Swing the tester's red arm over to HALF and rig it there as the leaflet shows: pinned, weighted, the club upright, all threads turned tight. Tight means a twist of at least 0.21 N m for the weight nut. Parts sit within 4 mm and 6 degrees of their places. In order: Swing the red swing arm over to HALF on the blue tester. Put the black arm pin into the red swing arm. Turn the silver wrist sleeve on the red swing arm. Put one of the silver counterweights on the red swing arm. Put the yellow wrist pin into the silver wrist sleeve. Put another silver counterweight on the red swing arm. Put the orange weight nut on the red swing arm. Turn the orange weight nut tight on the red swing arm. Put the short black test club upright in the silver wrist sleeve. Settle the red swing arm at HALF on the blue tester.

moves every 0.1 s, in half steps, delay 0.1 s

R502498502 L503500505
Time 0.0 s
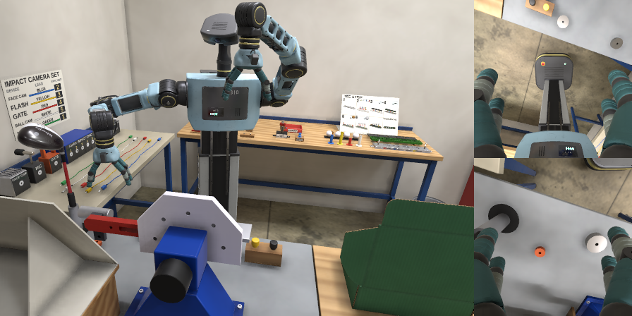C523 R393631493501600500599499516112t519434631i519566631m481566631r481434631e366585565 L511548484500600500401500484112t519566631i519434631m481434631r481566631e554527537

B503502496
B511508487
L504500501 B522517473
B533525461
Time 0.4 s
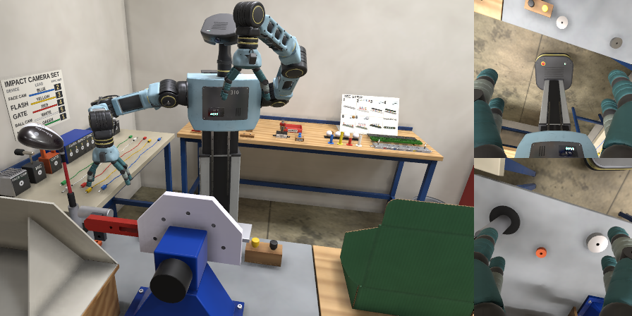C523 R392631494501600500599499512112t519434631i519566631m481566631r481434631e369584566 L509547481500600500401500488112t519566631i519434631m481434631r481566631e555527531

B542530451
B548534444
B551536439
B552536438
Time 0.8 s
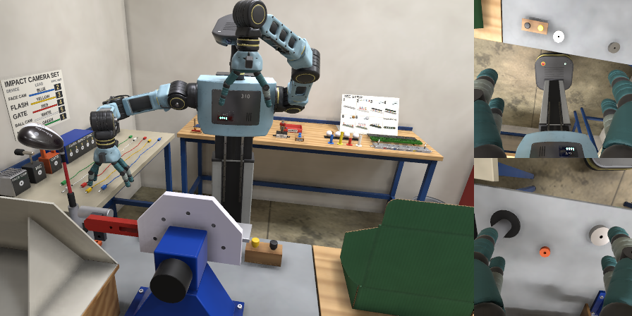C523 R394630492501600500600499496112t519434631i519566631m481566631r481434631e381584568 L508548460500600501400500504112t519566631i519434631m481434631r481566631e559527504

B550535441
B545532448
B537526457
B527519468
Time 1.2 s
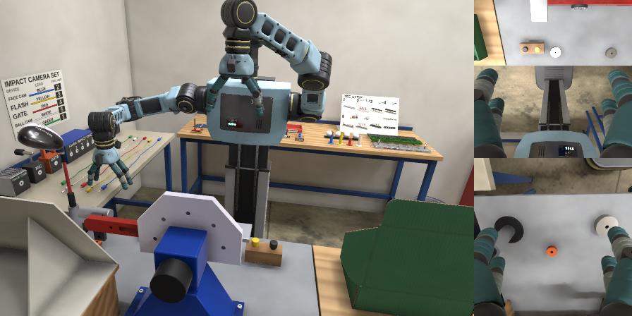C523 R394630490501600500598499481112t519434631i519566631m481566631r481434631e393585568 L501548441500600501402500519112t519566631i519434631m481434631r481566631e559527477

B515512480
hold
hold
hold
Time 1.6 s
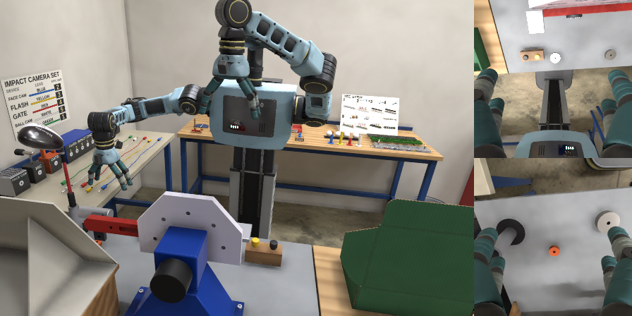C523 R393630492501600499597499477112t519434631i519566631m481566631r481434631e396586568 L499547439500600500403500523112t519566631i519434631m481434631r481566631e559527471

hold
hold
hold
hold
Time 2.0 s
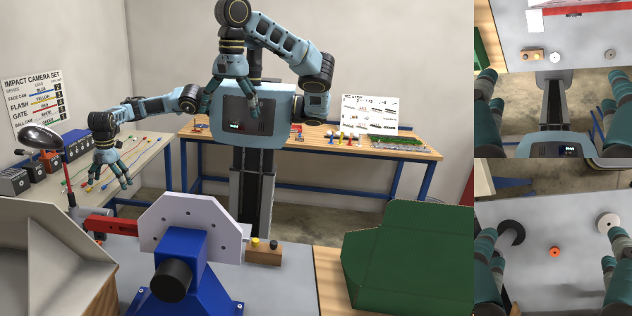C523 R393631491501600500597499478112t519434631i519566631m481566631r481434631e396585568 L499548438500600501403500523112t519566631i519434631m481434631r481566631e559527471

hold
hold
R502490502e498488498 L503492503e496494499
R502476500e498474498 L504478499e496480499
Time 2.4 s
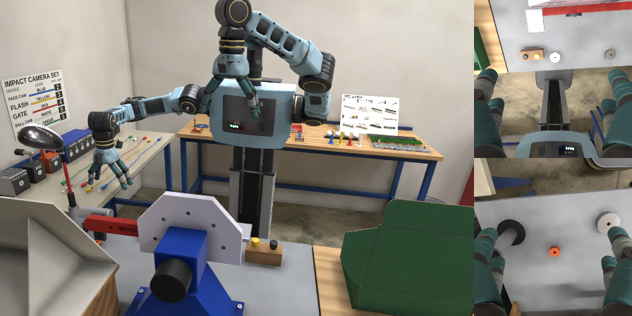C523 R393630491501600499597499477112t519434631i519566631m481566631r481434631e396585568 L499547439500600500403500523112t519566631i519434631m481434631r481566631e559527471

R502456500e498458498 L504458501e496462501
R504440501e498446498 L503442503e491448504
R503434503e498442498 L503434505e488442506
R503434503e498440498 L503436505e490442506
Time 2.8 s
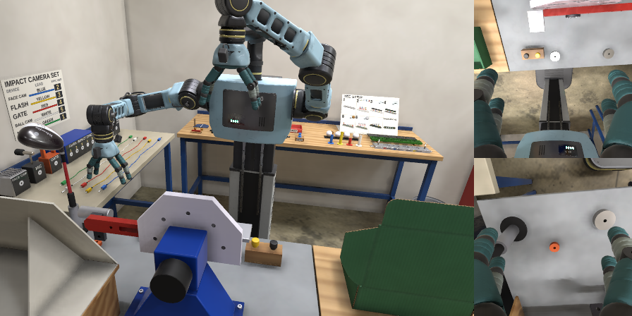C523 R393622491501600500597499477112t519434631i519566631m481566631r481434631e396577568 L499539438500600501403500523112t519566631i519434631m481434631r481566631e558519471

R502440502e498442498 L503442503e493446503
R502454500e498444500 L504456501e501452496
R502472500e500458500 L504474501e506466493
L504488501
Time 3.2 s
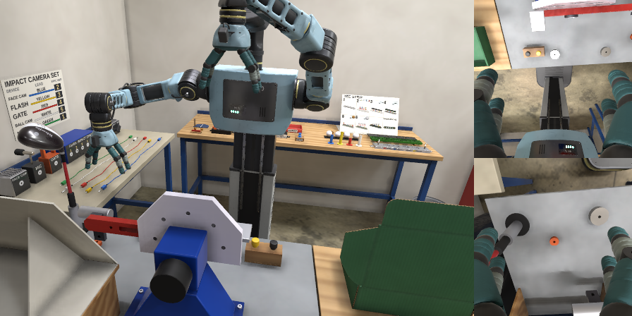C523 R393614491501600499597499478112t519434631i519566631m481566631r481434631e396569568 L499531438500600500403500523112t519566631i519434631m481434631r481566631e558511471

hold
hold
hold
hold
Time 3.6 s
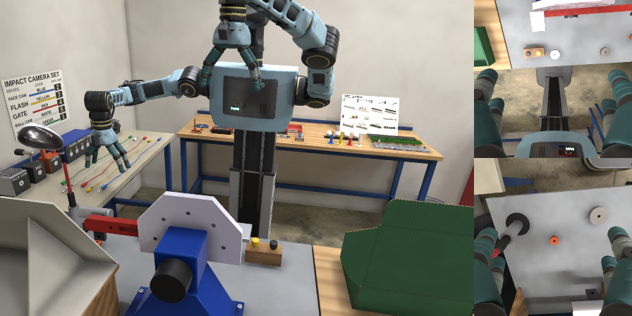C523 R393614491501600500597499477112t519434631i519566631m481566631r481434631e396568568 L499531438500600500403500523112t519566631i519434631m481434631r481566631e559510471

Re496484501
Re494474501
R507498495498498502500t500511500i500490500m500490500r500510500 L507506504500502500500t500489500i500511500m500511500r500489500
R516502483494492501500t500512500i500488500m500488500r500512500 L510522509500506500500t500488500i500512500m500512500r500488500e522500495
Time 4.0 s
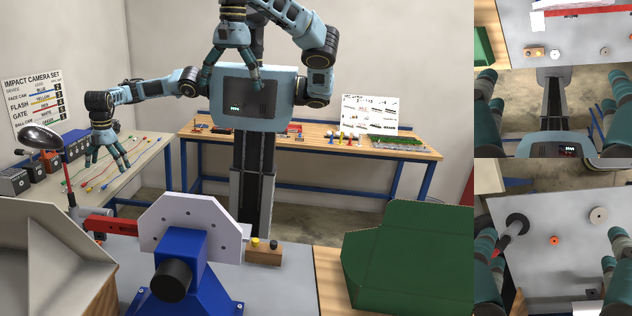C523 R393614491501600499597499478112t519436631i519564631m481564631r481436631e395565568 L499531438500600500403500523112t519564631i519435631m481435631r481565631e559510471

R530504460485482503500t500511500i500489500m500489500r500511500 L518546512500514500500t500489500i500511500m500511500r500488500e545498490
R549510431477472503500t500510499i500490499m500490499r500510499 L529576519500524500500t500489499i500511499m500511499r500489499e569502485
R564514408469466501500t500511500i500489500m500489500r500511500 L539602525502532498500t500489500i500511500m500511500r500489500e581514477
R572522400463464493500t500507500i500494500m500494500r500506500 L547620529502538498500t500488500i500511500m500511500r500489500
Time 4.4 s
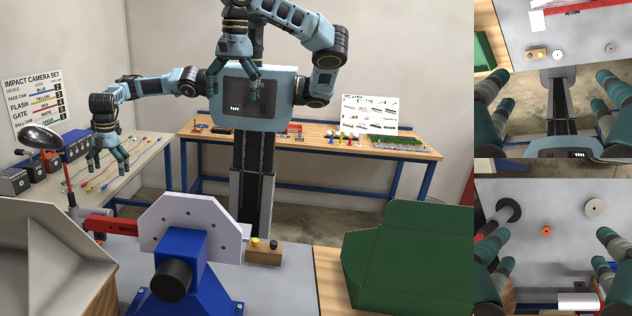C523 R399615481500599489600499491083t519451631i519550631m481550631r481450631e393558563 L502542441501600500406501534082t519548631i519450631m481450631r481550631e569511468

R573528404459472480500t500508501i500487501m500487501r500513501 L547626529504542499500t500488500i500512500m500512500r500488500
R568532417459484464500t500503500i500498500m500498500r500502500 L545628529504546499500t500488500i500512500m500512500r500488500
R557534437460502452500i500497500m500497500r500503500 L543626528502548498500t500490500i500511500m500511500r500488500
R542536460462522442500t500514498i500480497m500480497r500520497 L548628525502550498500t500495500i500505500m500505500r500495500
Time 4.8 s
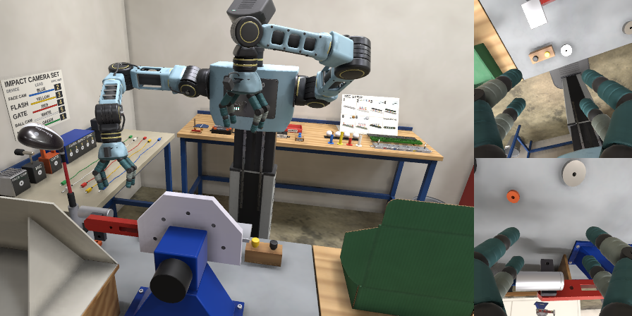C523 R411621466517594470599483504070t519458631i519543632m481543632r481457632e392548556 L510563444502600501417501556055t519534631i519463631m481463631r481537631e582518464

R531540482466538435500t500499499i500500499m500500499r500500499 L550628526502552498500t500497500i500505500m500505500r500495500e556552486
R525542499468550433500t500497500e515588567 L553628529502554498500t500497499i500504499m500504499r500496499e555562486
R523544507470558434500e527598578 L553626530500556498500t500490498i500516497m500516497r500485497
R524548512473566438500i500505500m500505500r500495500 L551626530500556498500t500497499i500505499m500505499r500495499
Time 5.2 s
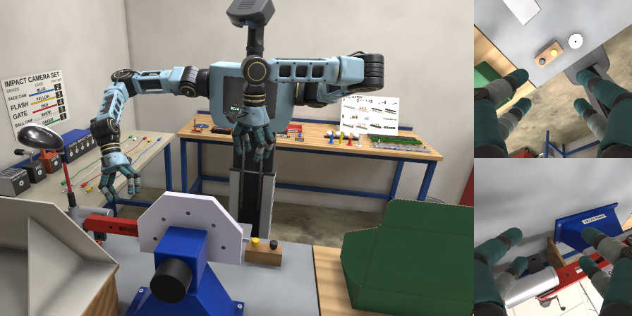C523 R416628463538576447585449487067t519458631i519541631m481541631r481459631e394560565 L518584448503600501438502578044t519529630i519469631m481469631r481530631e591528461

R531550509472568442500 L549626528500556500500t500502501i500499501m500499501r500501501
R538554503470570450500 L547626527500556500500i500494501m500494501r500506501
R546552488468568460500e523550517 L544620524500552500500
R553544473466560470500e496518470 L536608521500546500500t500501500i500498500m500498500
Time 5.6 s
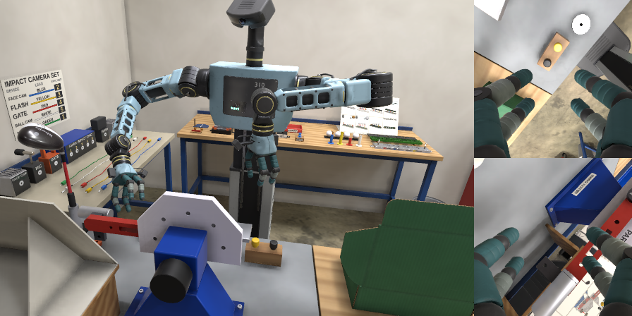C523 R421636463531554422557424470070t519457631i519543631m481543631r481457631e400573574 L525605452504600499466502594045t519531631i519470631m481470631r481530631e598538461

R551536466466552478500 L529598517500538502500
R551528458465550484500 L527598514500538502500
R560520444460550487500 L529608515502540502500
R574502437455552482500e601656490 L531616515502542502500
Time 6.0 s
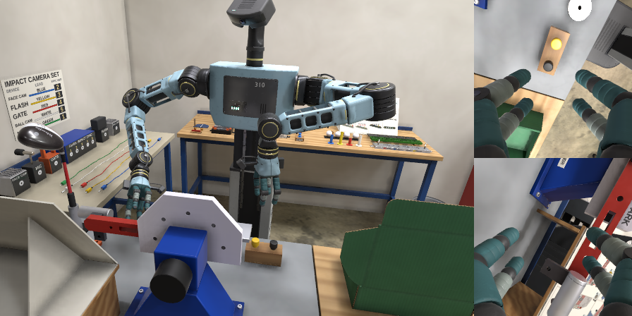C523 R428641455511534407539412473070t519457631i519543631m481543631r481457631e402582569 L529623454503600499488502599046t519531631i519469631m481469631r481531631e601545461

R580480438452556477500e623654489 L534622514503544505500
R573458449452558468500e636634490 L531612509503540505500
R562440463456560461500e638610488 L525590508503532505500
R549434476462554461500 L517560506502520502500
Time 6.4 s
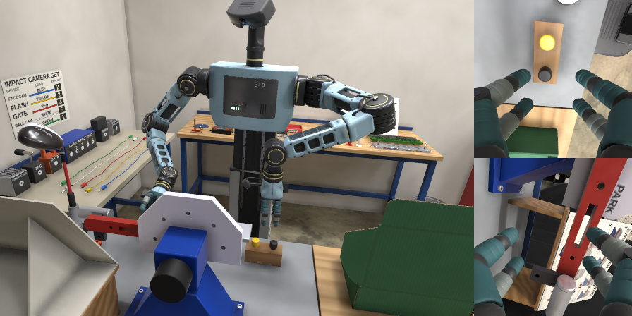C523 R439636446483509402518402488070t519457631i519543631m481543631r481457631e423605567 L534641456501600500511500599046t519531631i519469631m481469631r481531631e602554461

R534442487471544465500 L509530504
R522460495481528475500
R511478498489516485500
hold
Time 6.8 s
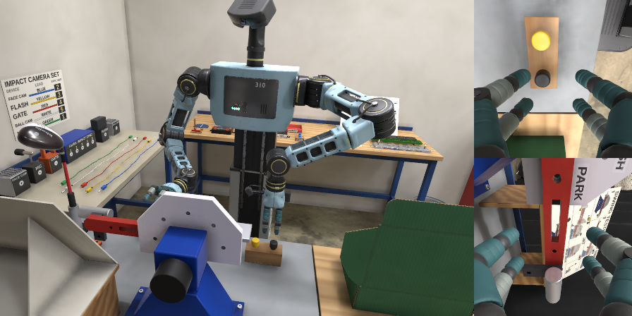C523 R443628444465500406500400499070t519457631i519543631m481543631r481457631e436613565 L535645456500600501515499599046t519531631i519469631m481469631r481531631e603555461

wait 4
R502498502
L499498504
hold
hold
L502498502
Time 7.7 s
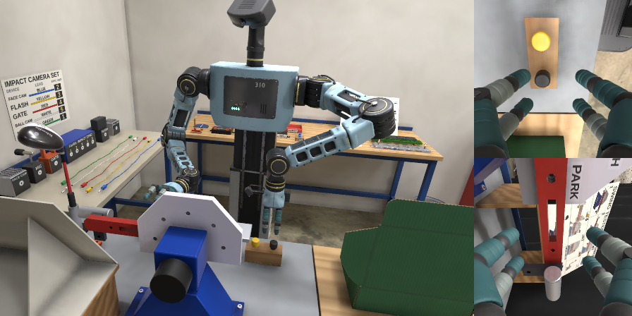C523 R444628444464500407499400500070t519457631i519543631m481543631r481457631e436613565 L535645456500600500515499599046t519531631i519469631m481469631r481531631e603555461

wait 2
R496498491 L498506498
R493498478 L497516493
R486498456500498502500 L495532487
R479500438 L494546482
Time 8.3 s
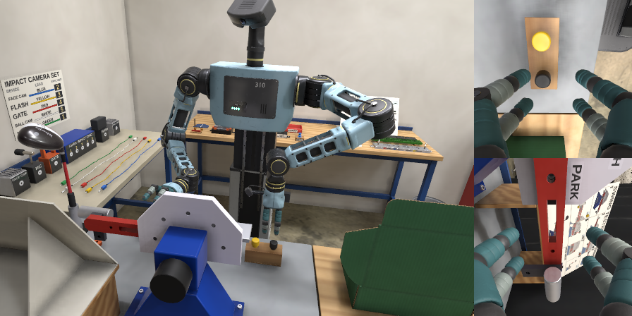C523 R443628442464500407500400500070t519457631i519543631m481543631r481457631e437614562 L535647455500600501515499599046t519531631i519469631m481469631r481531631e602556461

R474500424 L494558482e475522492
R473500422498498500500 L497560487
R476498435 L498550491
R482498453t500506500i500494500m500494500r500506500 L498536498498500502500t500494500i500506500m500506500r500494500
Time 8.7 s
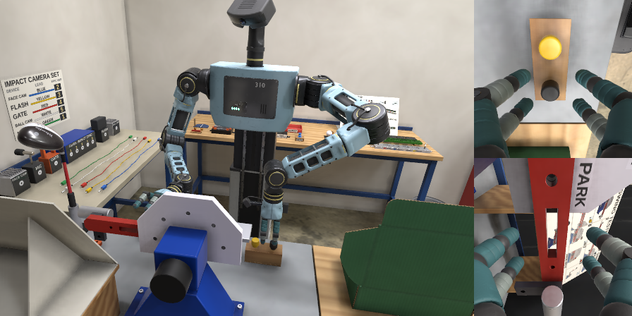C523 R439628429465499407500400501070t519457631i519543631m481543631r481457631e437615552 L534656452501600501515499599046t519531631i519469631m481469631r481531631e597560460

R488498473t500512500i500488500m500488500r500512500 L500522500t500488500i500512500m500512500r500488500
Ri500488500m500488500r500512500 Lt500488500
R497498495t500512500i500488500m500488500r500512500 L500506502t500497499i500504499m500504499r500496499
Rt500512500i500488500m500488500r500512500 Lt500488496i500519494m500519494r500481494
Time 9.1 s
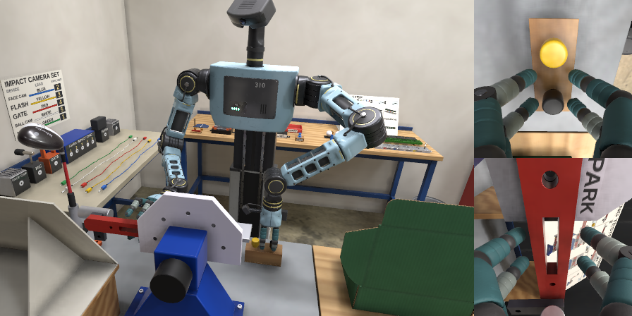C523 R437628424465498406500400502049t519467631i519533631m481533631r481467631e437615549 L534660452500600500515500599026t519520631i519479631m481479631r481522631e597562460

Rt500505499i500493499m500493499r500507499 L500504502t500496499i500505499m500505499r500495499
R500496500t500514496i500479494m500479494r500521494 L500500502t500485495i500521492m500521492r500479492
R500490500501500504500t500524490i500465484m500465484r500536483 L500488502t500481491i500527484m500534481r500466482
R500480500504500511500t500531486i500458476m500458476r500544475 L500474502t500481490i500528482m500536479r500464479
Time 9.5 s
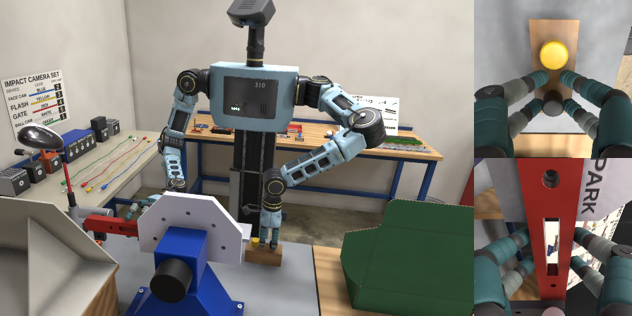C523 R437628424465499406500400501035t519474631i519524630m481524630r481473631e437615549 L534660452500600500515500599002t519510628i519492627m481482630r481518630e597562460

R503460503504500526500i500460477m500460477 L502448500t500510505i500487506m500500501r500500501
R507438504506500538500i500461478m500462478 L502426502
R514416503504500552500t500530487i500461478m500462478 L503406505m500500502r500500502
R522400501506500563500m500463478 L503398507502494502500
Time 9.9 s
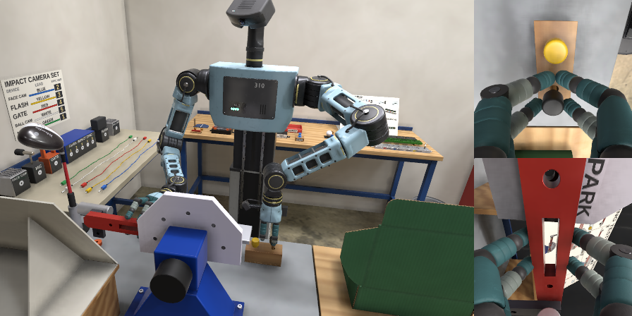C523 R437623424465498406513401497033t519473630i519522630m481521630r481472631e436615549 L533652451500600500515500599011t519515630i519488629m481481631r481519631e600557460

R531396499507500567500 L509408504506476510500i500496501r500497500
R539398499507500569500 L516428502512454519500m500503500
R548404497507500569500 L525454499520432529500m500503499
R557410494507498569500e485490466 L531472499525416536500r500496499
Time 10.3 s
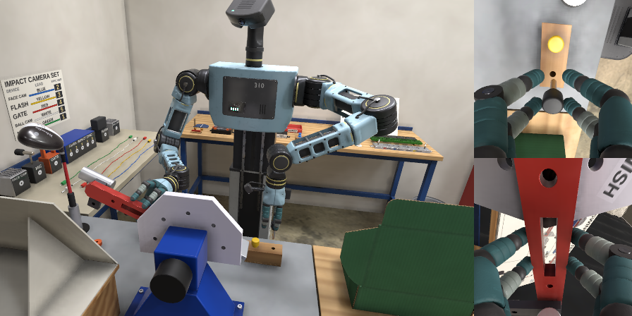C523 R441608423467491406548412492033t519472630i519521630m481520629r481471631e433613547 L534638451493600503500497600019t519517631i519483631m481481632r481519632e609552465

R565416494507498567500e489490460 L531484499530408540500m500504498
R571422494507498567500e493490457 L533490499532406538500
R576430493507498567500e500492455 L531492497536406539500m500504498
R580436492507498567500e504494454 L531492499541408538500m500504498r500495498
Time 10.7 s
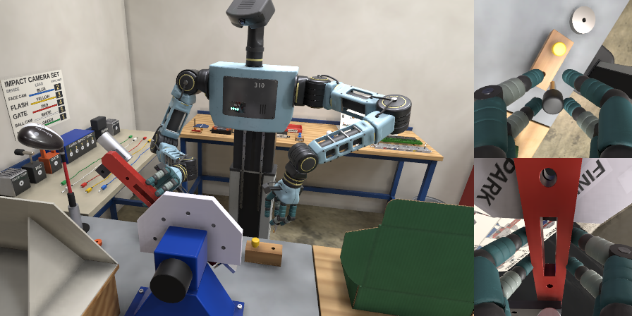C523 R451596421472485405577437488033t519472630i519521630m481520629r481471631e432612541 L538635451469594510454476585019t519517631i519482631m481481632r481519632e623555475

R586444491507498567500e509494451 L531492499546408539500
R591452490507498569500e512494449 L531492499548410540500m500505498
R594462491507498569500e515494450 L530494496553412539500r500495498
R599470490507498569500e519494451 L528496496555414539500
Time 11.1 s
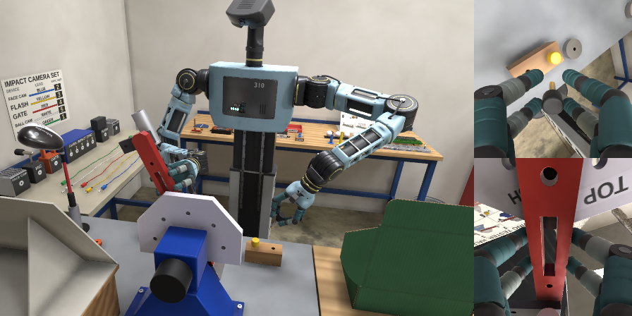C523 R464589419479481404594470485033t520473630i519522630m481520629r481471631e434611534 L541634451443582510428445542019t519517631i519482631m481481631r481519631e632556486

R603478491507498567500e523494452 L527496498559418540500
R605486491509496568500e525492452 L527496498560420542500m500506499r500494498
R607496490509496570500e527492453 L527496498562422543500
R605506489509496570500e529492453 L527496500564424545500
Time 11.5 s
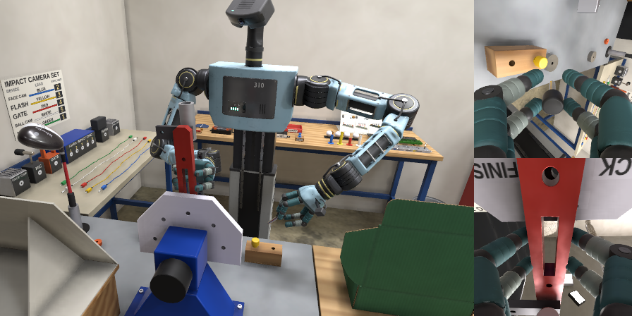C523 R479587417487480403599507485033t520473630i519522630m481520629r481471631e438611527 L544633450423564503436424486019t519517631i519482631m481481631r481519631e636558493

R605514491509498570500e533492456 L527496500565426546500r500494498
R603524491509498570500e534492459 L526494502567428548500m500507498
R601534490509496570500e535490463 L526494502568430551500
R596544491511496570500e535490465 L526496502570432553500r500493498
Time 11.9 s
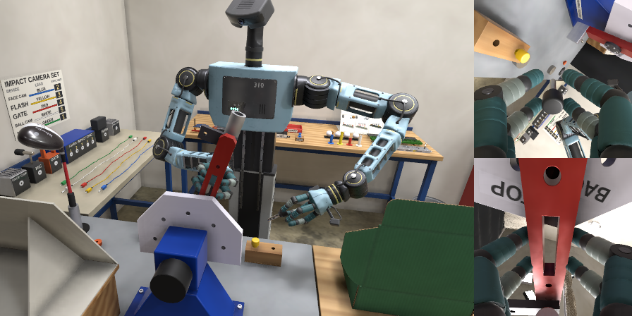C523 R493590415494481402589544486033t520473630i519522630m481520629r481471631e443610520 L547631449411544488472428437019t519517631i519482631m481481631r481518631e638558499

R590554492511496570500e534490469 L526498502570434555500m500508498
R584562492511498570500e533492471 L524498501569434557500
R576570493511498570500e533492473 L524498501567436558500
R569576493511498568500e532494477 L524498501566438562500
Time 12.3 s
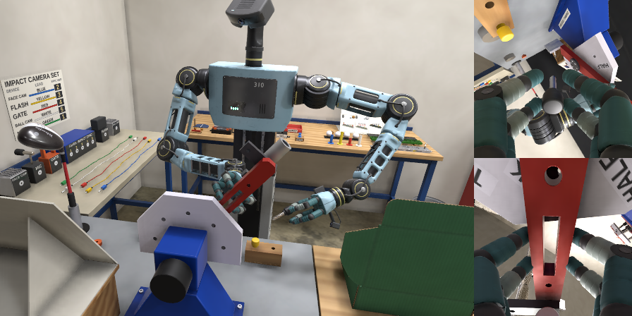C523 R506599413501485401566574490033t520473630i519523630m481521629r481471631e448608516 L550630449409525468520458411019t519517631i519482631m481481631r481518631e639560501

R563582494511498568500e534494479 L524498501565442564500
R554586496513498569500e533494483 L524498501565444566500m500508497
R544590498513498569500e530494484 L524498501562444570500r500492498
R533590497512498566500 L524498501559446573500m500509497
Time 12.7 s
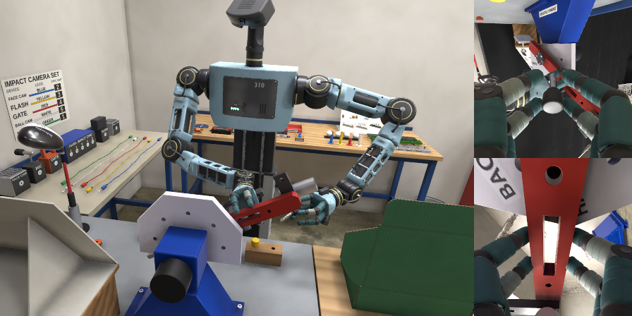C523 R514611412505492400535594494033t520474630i519523630m481521629r481471631e453607513 L553629448417510445556506417019t519517631i519482631m481482631r481518631e639562501

R525582499511498560500 L524498501555446574500
R516572500509498551500 L522496501552448578500
R510556500508498539500 L520496503550448579500
R508542502506498526500 L520496503547450582500r500491497
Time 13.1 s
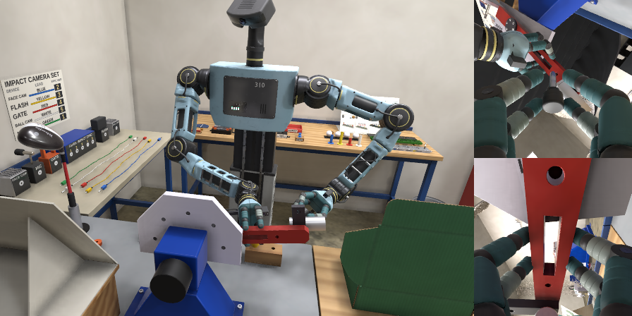C523 R518624411506498400505600499033t520474630i519523630m481521629r481471631e456607512 L557628447435500424564555446019t519517631i519482631m481482631r481519631e637568500

R505522503 L520496503544450584500
R505510503503500505500 L520494501540450585500m500509497e479538483
R505504503502500500500 L521494499536450586500
Rt499529488i500460477m500463478 L521492499530452583500r500490497
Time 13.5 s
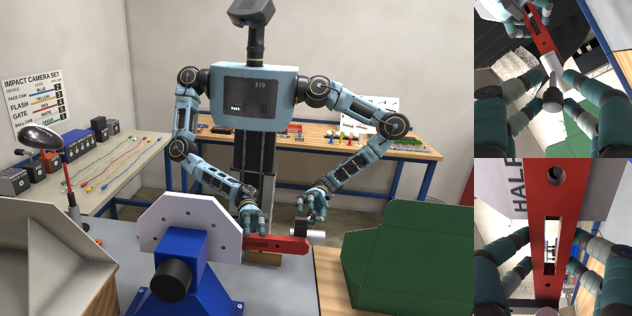C523 R518626411506500400498600500033t520474630i519523630m481521629r481472631e456607512 L562628447461497408539590481019t519517631i519482631m481482631r481519631e634574498

L516494500523458571500
L512494501517468553500
L506496501509480533500
Lm500510497
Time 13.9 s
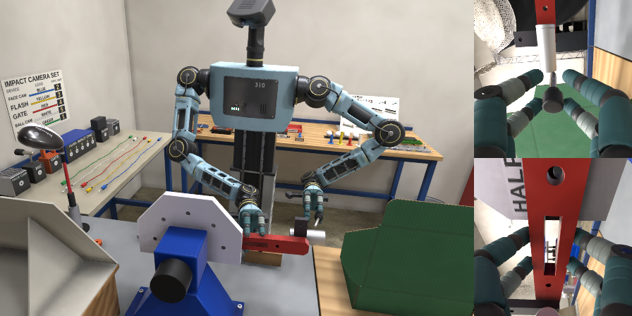C523 R518626411506500400498600500033t520474630i519523630m481521629r481472631e456607512 L565627446483500401505600499019t519517631i519482631m481482631r481518631e632578497

hold
hold
Lr500489497
hold
R505510503503498505500 L502498502
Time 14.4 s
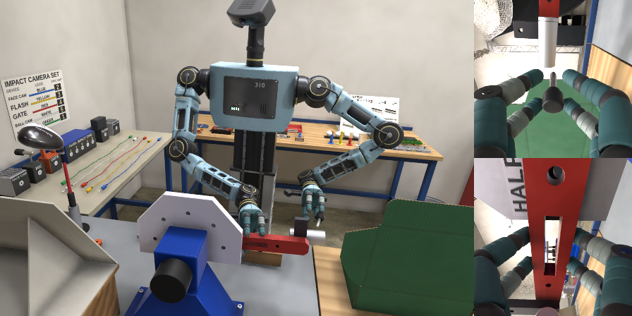C523 R518626411506500400498600500033t520474630i519523630m481521629r481472631e456607512 L565627446486500401500600500019t519517631i519482631m481482631r481518631e631579497

R503518505504498511500
R503520505503498513500 Lr500489496
R503516505503500507500
R503508505 Lm500511496
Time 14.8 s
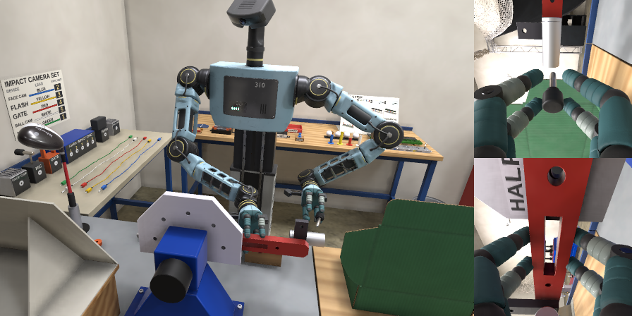C523 R518628411507501400494600501033t520474630i519523630m481521629r481472631e456607512 L566627446486500401500600500019t519517631i519482631m481482631r481518631e631579497

hold
Lr500489496
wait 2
R503514505t499515496i500477492m500479492r500525492
R505514507t500499500i500499500m500499500r500499500
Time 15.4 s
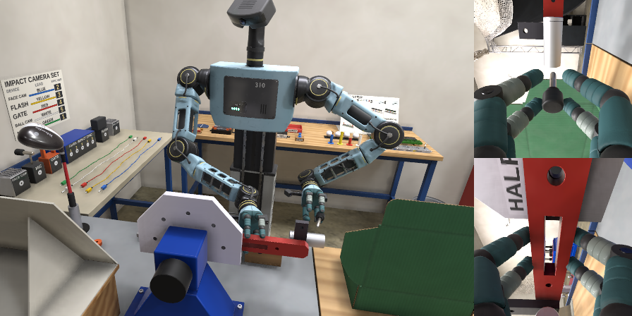C523 R518628411506501400495600501033t520474630i519524630m481521630r481472631e456607512 L566627446486500401500600500019t519517631i519482631m481482631r481518631e632579497

R502512509t500498500i500502500m500502500r500498500 Lm500512496
R502510511t500497500i500504500m500504500r500496500
R501508521t500491500i500513500m500514500r500491500 Lr500488496
R498508534t499483501i500518501m500520501r500485500
